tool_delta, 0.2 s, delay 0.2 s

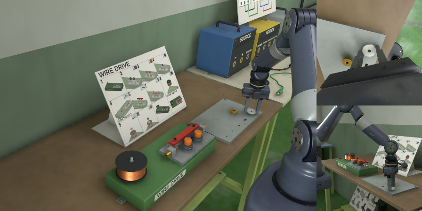R 457 687 1200, 0 100 0, 99 0 -17, 39. Base. Camera 719, 2 49 87, 100 -4 0

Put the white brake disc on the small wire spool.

R487490479500500499490 B500500500
